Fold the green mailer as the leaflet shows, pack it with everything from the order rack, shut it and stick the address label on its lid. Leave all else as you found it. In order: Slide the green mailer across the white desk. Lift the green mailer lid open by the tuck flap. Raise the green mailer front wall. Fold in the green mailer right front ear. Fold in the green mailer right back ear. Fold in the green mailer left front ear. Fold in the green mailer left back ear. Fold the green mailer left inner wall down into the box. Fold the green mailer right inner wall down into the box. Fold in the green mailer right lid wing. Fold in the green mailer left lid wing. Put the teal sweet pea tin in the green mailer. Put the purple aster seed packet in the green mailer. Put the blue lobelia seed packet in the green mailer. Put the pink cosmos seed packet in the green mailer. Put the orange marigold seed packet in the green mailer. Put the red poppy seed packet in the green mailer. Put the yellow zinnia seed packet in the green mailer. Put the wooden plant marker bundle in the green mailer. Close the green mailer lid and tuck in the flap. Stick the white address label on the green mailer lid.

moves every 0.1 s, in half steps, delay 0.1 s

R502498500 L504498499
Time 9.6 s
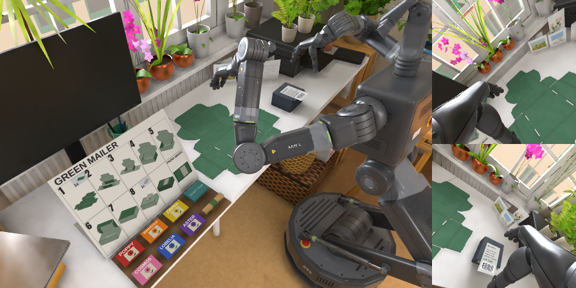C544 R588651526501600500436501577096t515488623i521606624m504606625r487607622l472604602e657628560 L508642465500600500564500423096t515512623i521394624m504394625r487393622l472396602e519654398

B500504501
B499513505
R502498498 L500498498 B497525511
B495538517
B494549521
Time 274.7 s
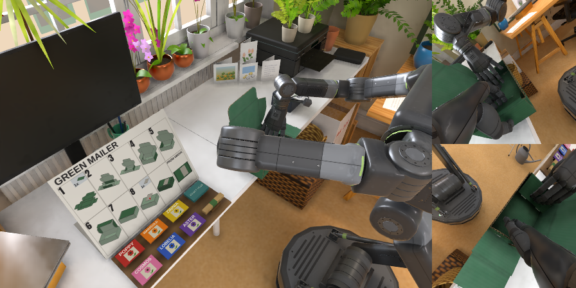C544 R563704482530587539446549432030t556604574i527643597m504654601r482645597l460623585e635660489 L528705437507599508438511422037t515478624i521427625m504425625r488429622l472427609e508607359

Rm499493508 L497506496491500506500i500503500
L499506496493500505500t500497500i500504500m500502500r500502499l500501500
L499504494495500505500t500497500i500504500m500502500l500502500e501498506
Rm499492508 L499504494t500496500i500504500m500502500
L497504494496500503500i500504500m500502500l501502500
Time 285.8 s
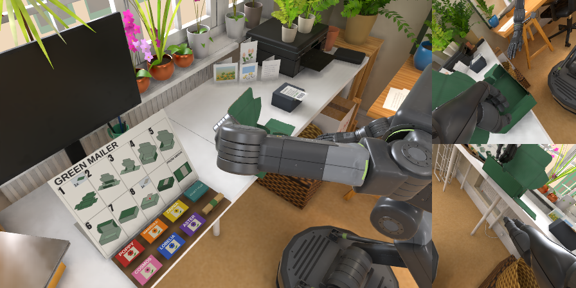C544 R622731470481598504405480522029t556604574i527643597m504653602r483645597l460623585e724652464 L523693436500600500432500427008t515465624i521441625m504443625r488441621l472442609e508603355

Lt500495500i500505500m500505500r500504500l501505500
L500502500t500495500i500506500m500505500r500504500
Lt500495500i500506500r500504500
Lt500496499i500503499m500501499r500504500l500501500
Lt502483494i499510496m500505498
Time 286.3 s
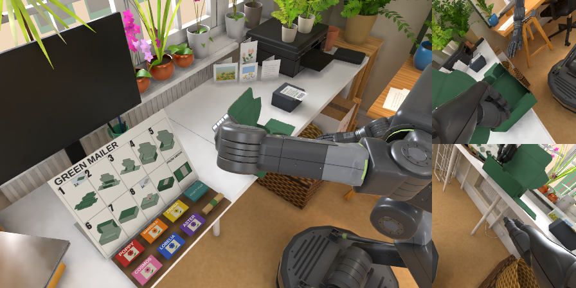C544 R622731470481598504405480522029t556604574i527643597m504653602r483645597l460623585e724652464 L523693436500600500432500427000t515459625i521447626m504449626r488447621l473447609e508604355

Lt503474488i499515493m500507496
Lt506463479i499520490m501510495
R498500498 L498500498t505472486i499514493m501506496
Lt505472486i499515492
Lt506467481i498521489m500509495
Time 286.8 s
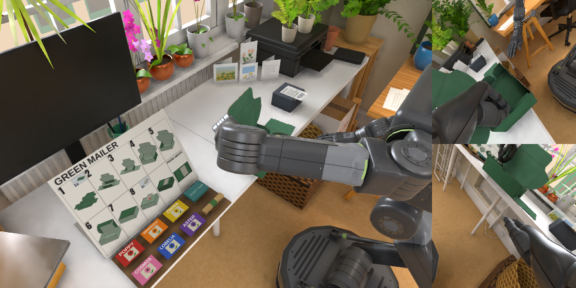C544 R622731470481598504405480522029t556604574i527643597m504653602r483645597l460623585e723652464 L523694436500600500432500427000t514454623i520448626m504450625r488449621l472447609e508604355

L498498500t507462476i498525487m501511494
Lt508464477
Lt506475486i498520491m502508496
Lt505487493i498513494m503505498
hold
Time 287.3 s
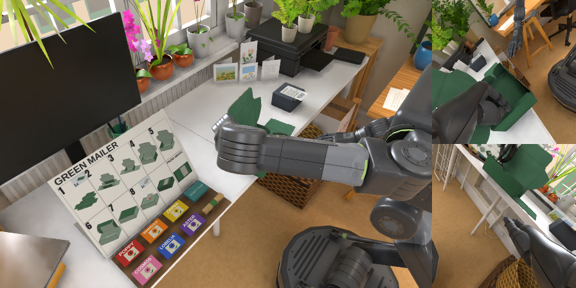C544 R622731470481598504405480522029t556604574i527643597m504653602r483645597l460623585e723652464 L523693436500600500432500427000t513446620i522450625m502451624r488450621l472447609e508604355

Lt504485492m502506497
Lt504479487i495516492m501508495
Lt504477486i494516492m500509495
Lt504476485i495518491
hold
Lt505484490i497514493m502507496
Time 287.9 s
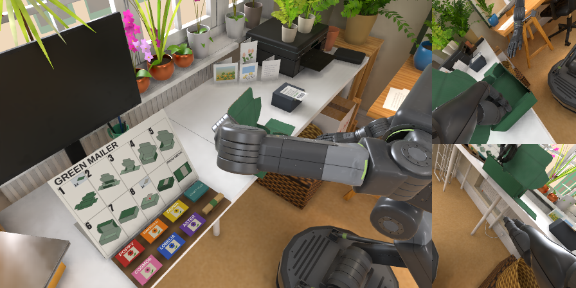C544 R622731470481598504405480522029t556604574i527643597m504653602r483645597l460623585e723652464 L523694436500600500432500427000t513445620i522452625m502451624r488450621l472447609e508604355

Lt505486492i498513494m502506497
Lt506484491i498515493
Lt507479487i500518491m502509495
Lt507481489i499517492
Lt505483490i498515493m502507496
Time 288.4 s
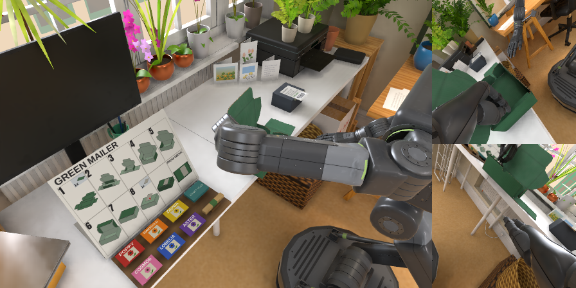C544 R622731470481598504405480522029t556604574i527643597m504653602r483645597l460623585e723652464 L523694436500600500432500427000t513444619i521452624m502451625r488450621l472447609e508604355

Li498514493
Lt505485491i498514493
Lt506483490i499515492
Lt506480488i498516492m502508496
Lt507478486i498517491m502509495
Lt507479486
Lt506482489i498515492m503508495
Lm503508496
Lt507479486i498516491m503509495
Lt507475483i497519490m502511494
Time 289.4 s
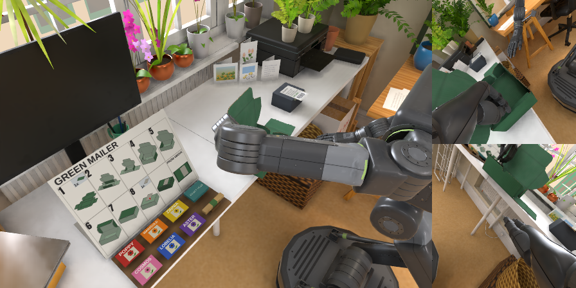C544 R622731470481598504405480522029t556604574i527643597m504653602r483645597l460623585e723652464 L523694436500600500432500427000t514443619i521453624m504451625r488450621l472447609e508604355

Lt507474481i497520489
L508494509504500497500t506477484i497517491m501510494r500499500
L525482530509500490500t505493495i499507496m502502497r500496501l500497500
L543478550512498488500t503514504i500494500m502494500r500493501l499493500
L556486560514498488500t502523507i500488502m501490502r500492501l500493500
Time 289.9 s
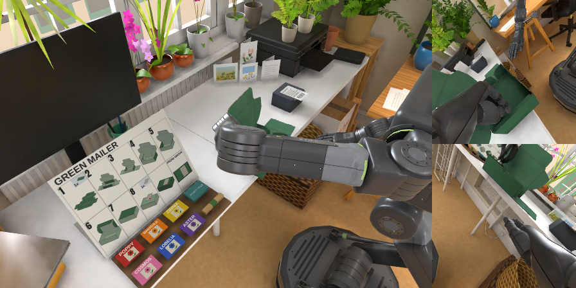C544 R622731470481598504405480522029t556604574i527643597m504653602r483645597l460623585e723652464 L526692439503600503432504427000t514442618i522453623m503451623r488447622l472445609e508605357

L561500561513500490500t501522507r500495500l500495500
L563506561511500490500m500492502
L563506561511500490500
L564508558510500488500
L562510555511500490500
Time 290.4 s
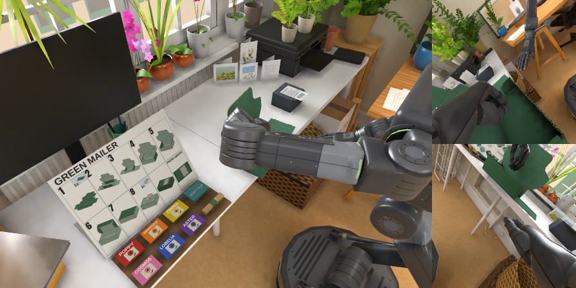C544 R622731470481598504405480522029t556604574i527643597m504653602r483645597l460623585e723652464 L539692453511599511433515428000t514443617i522451622m503448623r488441622l472439609e509610365

L555516548511500492500
L545524539509500494500
L533540527
L521548515
L519550507
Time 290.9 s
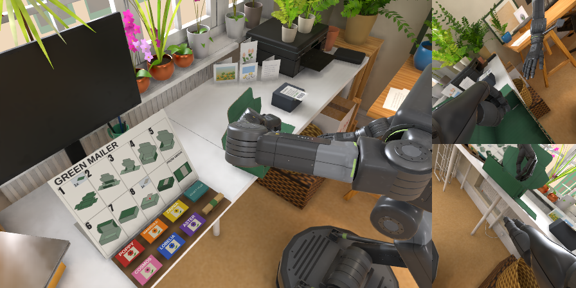C544 R622731470481598504405480522029t556604574i527643597m504653602r483645597l460623585e723652464 L552698465517597518434524429000t514443617i522451622m503448623r488441622l472439609e513621375

L520538501
L527520490
L525504482
L523498478
L519496481
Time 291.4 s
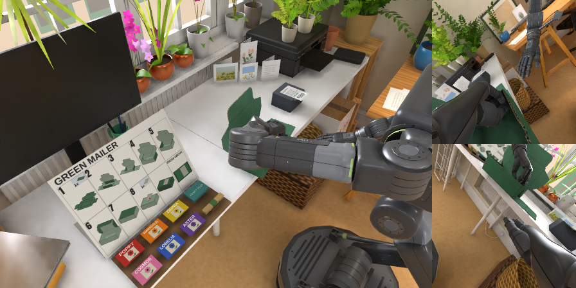C544 R622731470481598504405480522029t556604574i527643597m504653602r483645597l460623585e723652464 L558704463517597518434524429000t514443617i522451622m503448623r488441622l472439609e514623375

L519498483
L521498482
L522498484
L518498485
hold
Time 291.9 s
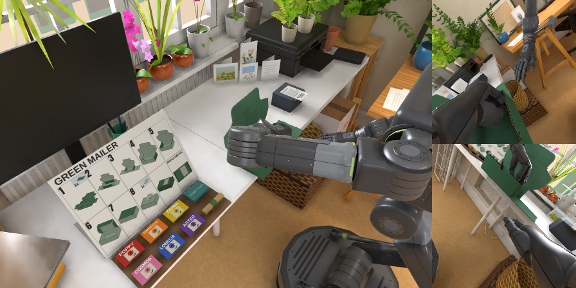C544 R622731470481598504405480522029t556604574i527643597m504653602r483645597l460623585e723652464 L563704460517597518434524429000t514443617i522451622m503448623r488441622l472439609e513621375

hold
hold
L477498506494500503500
L455500508489500508500
L435502497484498513500
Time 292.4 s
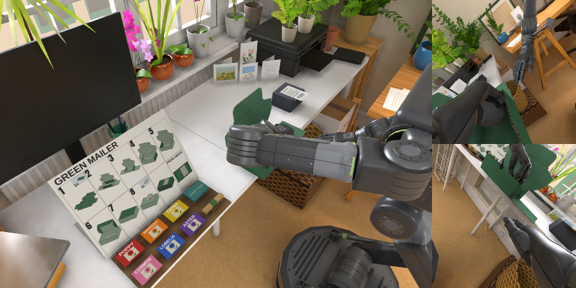C544 R622731470481598504405480522029t556604574i527643597m504653602r483645597l460623585e723652464 L563704459516597517434524429000t514443617i522451622m503448623r488441622l472439609e513621375

L429508477482498515500
L427508463481496517500
L428510457481496517500
L430510455481496517500
L434514456483496517500
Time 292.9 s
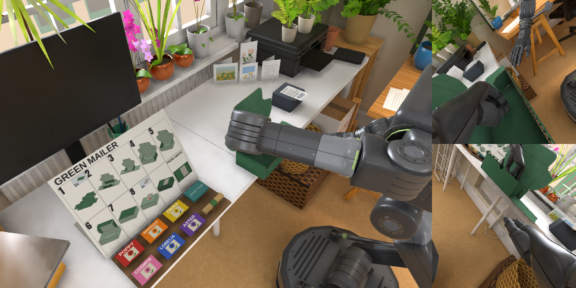C544 R622731470481598504405480522029t556604574i527643597m504653602r483645597l460623585e723652464 L546706454504600503434505425000t514444617i522451622m503448623r488441622l472439609e514611377

L454520469488498512500
L479524485
L497518496
hold
hold
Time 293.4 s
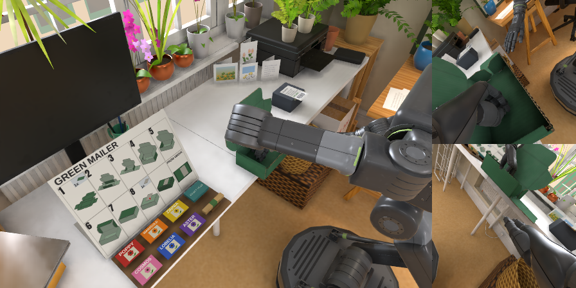C544 R622731470481598504405480522029t556604574i527643597m504653602r483645597l460623585e723652464 L537711448496600495435493424000t514444617i522451622m503448623r488441622l472439609e514608377

hold
hold
L500504498
L500510498
L500514498
L498514500
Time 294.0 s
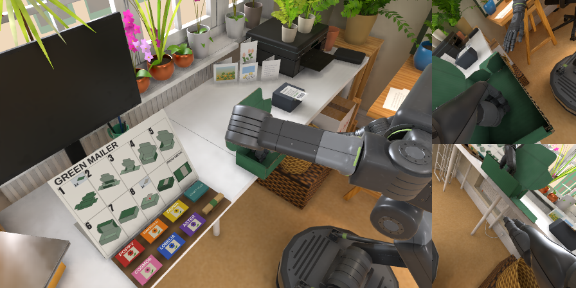C544 R622731470481598504405480522029t556604574i527643597m504653602r483645597l460623585e723652464 L537712448496600495435493424000t514444617i522451622m504448622r488441622l472439609e514609377

R498498500 L498516498m500493503
L498514498
L498512498
Lr499498500
hold
